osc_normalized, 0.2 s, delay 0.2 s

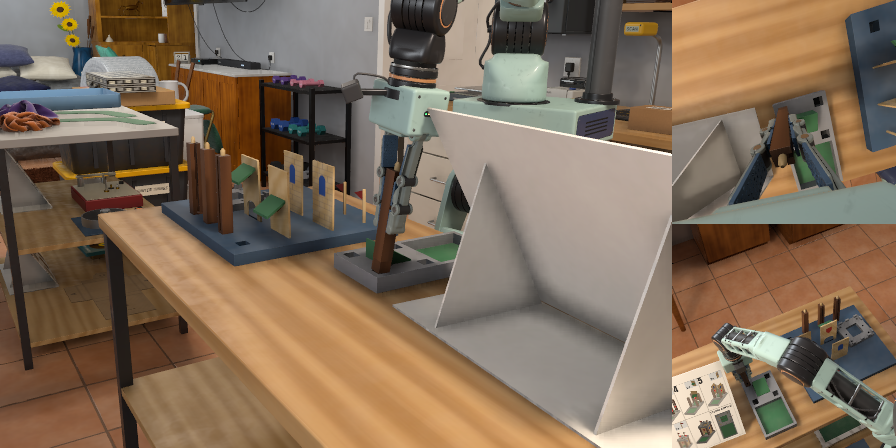R 615 123 929, 6 -10 -99, -32 -95 8, 19. Base. Camera 1335 655 1183, -72 -63 -29, -66 75 1

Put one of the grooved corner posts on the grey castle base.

[-0.004, 0.004, -0.007, 0.022, 0.003, -0.003, 1.00, 0.000, 0.000, 0.000]
